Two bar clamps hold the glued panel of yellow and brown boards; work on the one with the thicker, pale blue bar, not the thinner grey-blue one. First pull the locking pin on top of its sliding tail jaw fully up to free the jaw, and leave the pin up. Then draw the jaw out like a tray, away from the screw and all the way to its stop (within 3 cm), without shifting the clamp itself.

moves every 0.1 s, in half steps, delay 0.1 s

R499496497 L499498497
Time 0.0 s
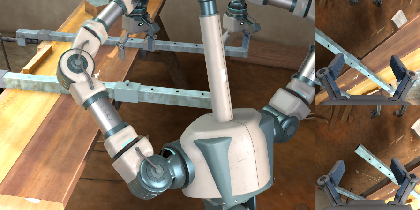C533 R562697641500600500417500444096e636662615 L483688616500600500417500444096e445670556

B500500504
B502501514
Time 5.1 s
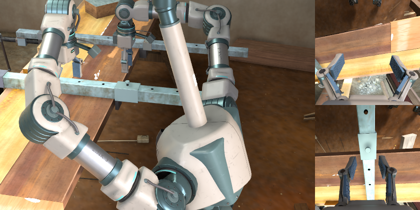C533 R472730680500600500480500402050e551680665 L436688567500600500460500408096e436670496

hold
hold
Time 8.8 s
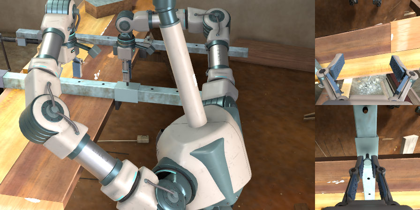C533 R472741680500600500481500402017e551684667 L437688567500600500460500408096e436670496

R501494498
hold
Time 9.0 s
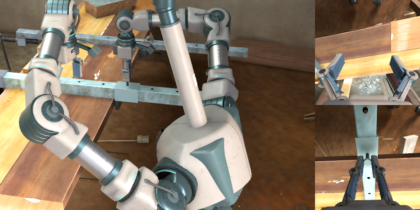C533 R472741680500600500481500402017e551684667 L437688567500600500460500408096e436670496

hold
R501492498
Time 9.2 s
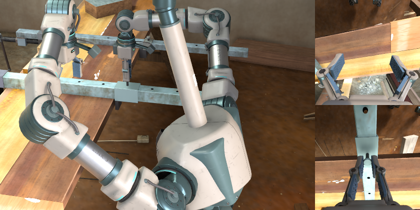C533 R472741680500600500481500402017e551683667 L437688567500600500460500408096e436670496

R501488498
R501488498
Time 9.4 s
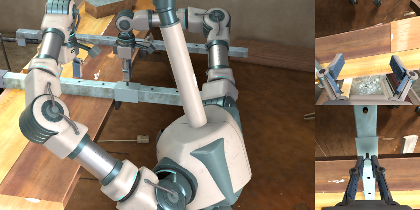C533 R472741680500600500481500402017e551683667 L437688567500600500460500408096e436670496

R501488498
hold
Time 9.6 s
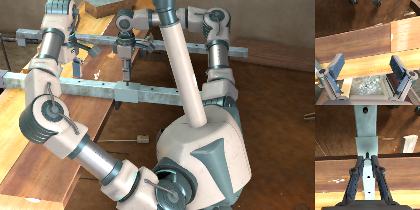C533 R472740680500600500481500402017e551683667 L436688567500600500460500408096e436670496

hold
R501486498
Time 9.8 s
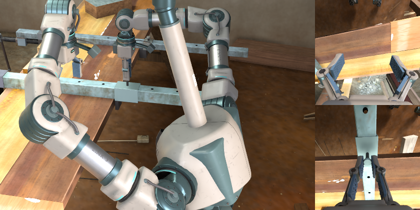C533 R472740680500600499481500402017e551683667 L436688567500600500460500408096e436670496

R501482498
hold
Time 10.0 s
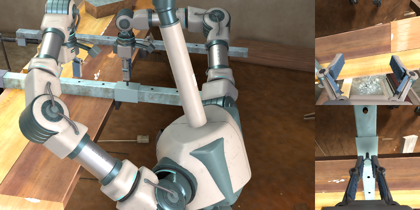C533 R472740680500600499481499402017e551683667 L436688567500600500460500408096e436670496

hold
R502486496502500501540
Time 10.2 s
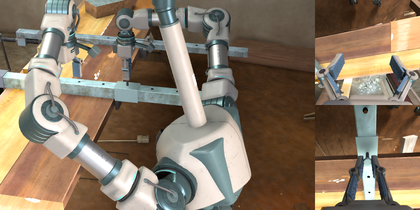C533 R472740680500600499481499402017e551683667 L436688567500600500460500408096e436670496

R502486496502500501540
R502486496502500501540
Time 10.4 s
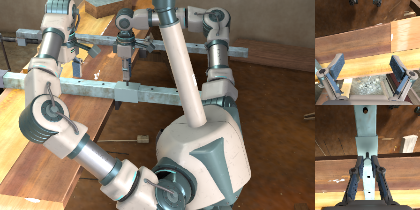C533 R472740680500600500481500402018e551683667 L436688567500600500460500408096e436670496

R502494496500500500540
R501498498500500500525
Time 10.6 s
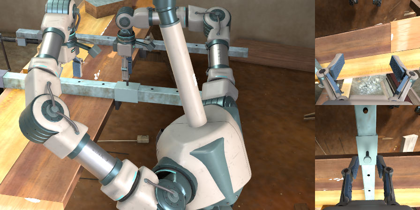C533 R472738680500600500481500402050e551682667 L437687567500600500460500408096e436670496

hold
hold
